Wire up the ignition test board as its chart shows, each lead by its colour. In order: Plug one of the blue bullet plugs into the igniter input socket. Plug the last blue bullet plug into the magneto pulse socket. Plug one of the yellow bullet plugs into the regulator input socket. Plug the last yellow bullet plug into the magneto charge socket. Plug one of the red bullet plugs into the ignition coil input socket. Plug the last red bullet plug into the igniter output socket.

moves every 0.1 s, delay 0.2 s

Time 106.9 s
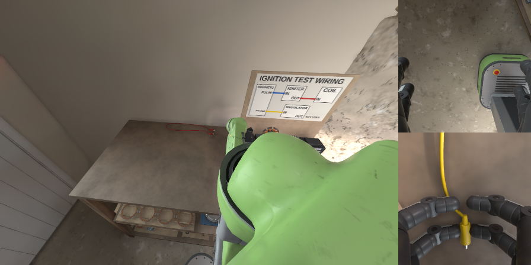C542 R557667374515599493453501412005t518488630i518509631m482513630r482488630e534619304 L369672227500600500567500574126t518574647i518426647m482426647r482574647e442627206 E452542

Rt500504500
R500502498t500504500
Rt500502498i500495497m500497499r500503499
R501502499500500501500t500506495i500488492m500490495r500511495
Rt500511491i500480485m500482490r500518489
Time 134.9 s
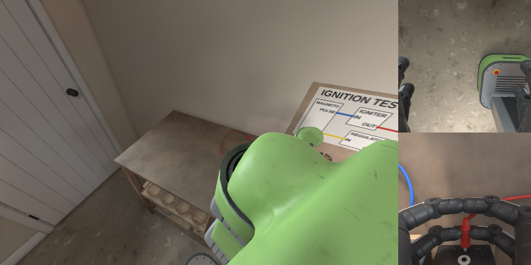C542 R607659342493599485410500544000t518493625i518504625m482511627r482489627e555607300 L369672227500600500567500574126t518574647i518426647m482426647r482574647e441627206 E452542

hold
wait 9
R502499500502500499500
R503499502504500498500
R504499504505500498500
R505500505504500498500
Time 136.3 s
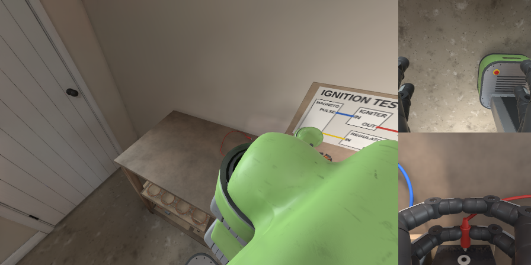C542 R607659343494599486410500544000t518493625i518504625m482511627r482489627e555608300 L369672227500600500567500574126t518574647i518426647m482426647r482574647e441627206 E452542

R505499505
R503499504
Rr500516490
hold
hold
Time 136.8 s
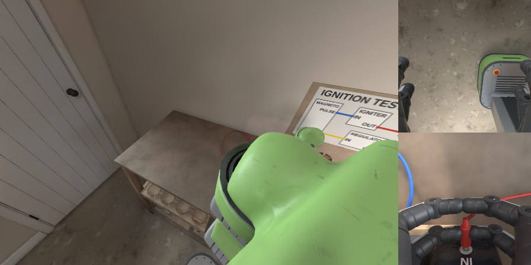C542 R609659345496600491410500544000t518493625i518504625m482511627r482489627e556610300 L369672227500600500567500574126t518574647i518426647m482426647r482574647e441627206 E452542

hold
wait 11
R501500501501501500500
R502500503
R503500504
R504500506
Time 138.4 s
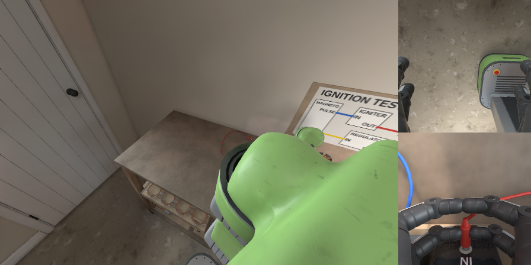C542 R609659346496600492410500545000t518493625i518504625m482511627r482489627e556610300 L369672227500600500567500574126t518574647i518426647m482426647r482574647e441627206 E452542

R504500507m500483490
R504500507
hold
hold
R501501501500500500500
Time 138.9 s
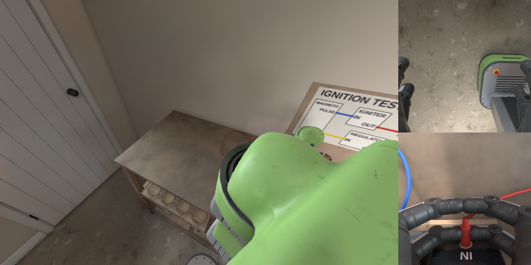C542 R610659348496600492411500545000t518493625i518504625m482511627r482490627e558610302 L369672227500600500567500574126t518574647i518426647m482426647r482574647e442627207 E452542

R500500499
R500500499
hold
hold
hold
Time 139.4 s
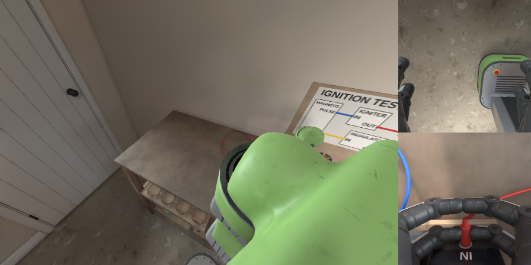C542 R610659347497600493411500545000t518493625i518504625m482511627r482489627e557610301 L369672227500600500567500574126t518574647i518426647m482426647r482574647e441627206 E452542

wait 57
Rt500503499i500494496m500487493r500512493
Rt500496503i500504502m500497499r500503499
Rt500490505i500512505m500505502r500494502
Rt500489504i500514505m500507503r500492503
Ri500511504m500508503r500491503
Rt500497501m500505502r500495502
Rm500502501
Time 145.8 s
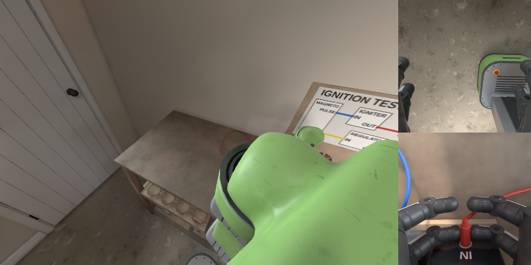C542 R610659347496600492411500545013t518484630i518513629m482515629r482486629e557610301 L369672227500600500567500574126t518574647i518426647m482426647r482574647e441627206 E452542

Rr500501500
Rm500499500r500501500
R500500499
hold
R501499498
R500494496
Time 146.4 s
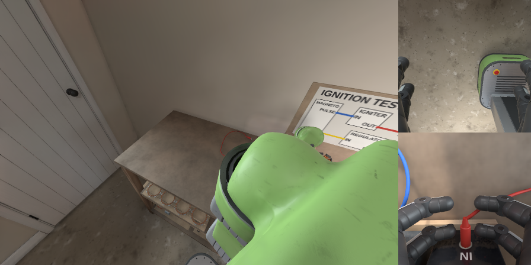C542 R610660347496600492411500545021t518481631i518518630m482519631r482481631e557610301 L369672227500600500567500574126t518574647i518426647m482426647r482574647e441627206 E452542

R497488494t500498500i500502500m500502500r500498500
R491483490500502500500i500503500m500503500r500497500
R483481485500504500500t500498500
R470483493499511501500
R458489507498520501500
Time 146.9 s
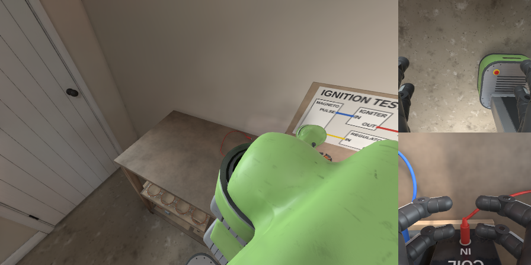C542 R607654344497600493412500547025t518479631i518521630m482521631r482479631e553608297 L369672227500600500567500574126t518574647i518426647m482426647r482574647e441627206 E452542

R451495521498526502500
R449499528498530503500
R451500533498532503500
R453500536498532504500t500499500i500501500m500501500r500499500
R459499540499533504500t500493500i500506500m500506500r500494500
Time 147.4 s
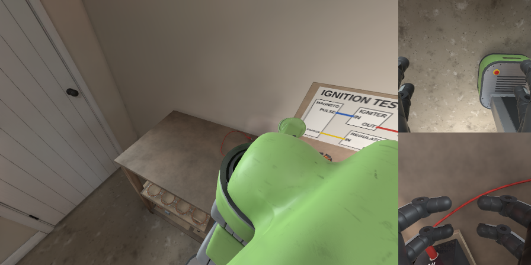C542 R583651354491599493441501581026t518479631i518521630m482521631r482479631e545608298 L369672227500600500567500574126t518574647i518426647m482426647r482574647e442627206 E452542

R466499544499533505500t500488501i500512502m500512501r500488502
R475499551500533505500t500486506i500516509m500516509r500484509
R483500557501532505500t500485514i500515514m500515514r500485514
R492500560501530505500t500485514i500518513m500517513r500483513
R498500561502528505500t500484509i500515507m500515507r500485507
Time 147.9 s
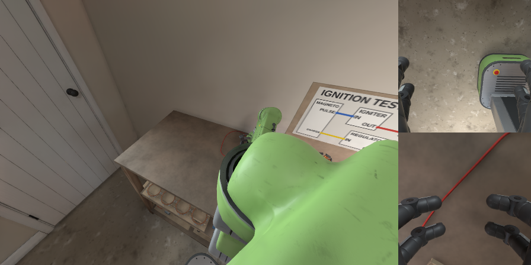C542 R567651375482598497489501599052t518466635i518534636m482535636r482465636e545609309 L369672227500600500567500574126t518574647i518426647m482426647r482574647e442627206 E452542

R502499560503528504500i500511503r500489503e513500539
R502499558503527503500
R503500554504523503500
R506502549504518502500
R508503536504512501500
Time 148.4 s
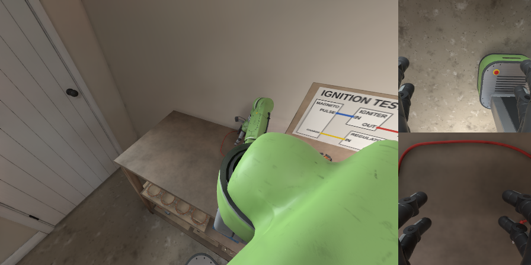C542 R565652406476597507537502593089t518448647i518553647m482552646r482447647e552611331 L369672226500600500567500574126t518574647i518426647m482426647r482574647e441627206 E452542

R507502522
R505502509
hold
R500499499501500500500
hold
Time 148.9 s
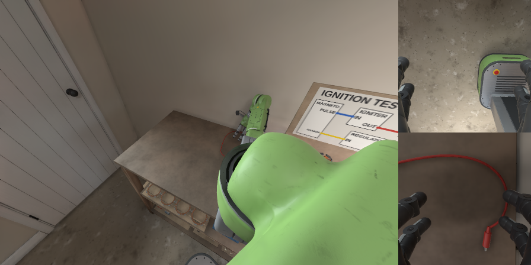C542 R568654420476596513549500587090t518448647i518553647m482552646r482447647e555605341 L369672226500600500567500574126t518574647i518426647m482426647r482574647e441627205 E452542

R500499499
hold
R505501497
R510504494
R516509491
R519512489
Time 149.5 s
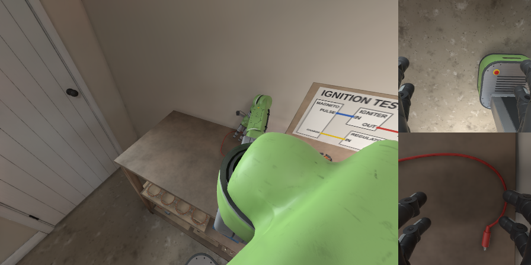C542 R570655419476596513549500587090t518448647i518553647m482552646r482447647e556605340 L369672226500600500567500574126t518574647i518426647m482426647r482574647e442627206 E452542

R516514491
R511513493
R505511494
R500509493
R495505491
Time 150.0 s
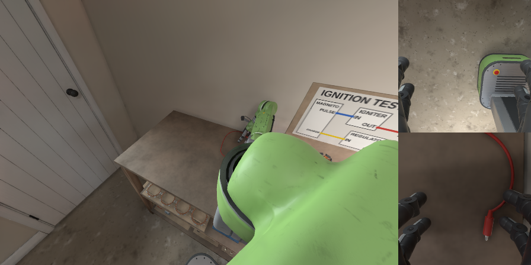C542 R577662416475596513549500587090t518448647i518553647m482552646r482447647e559608338 L369672226500600500567500574126t518574647i518426647m482426647r482574647e441627206 E452542

R492502489
R490502487r500499500
R490501487
R492498489r500497500
R494493492t500503500i500498500m500497500r500501500
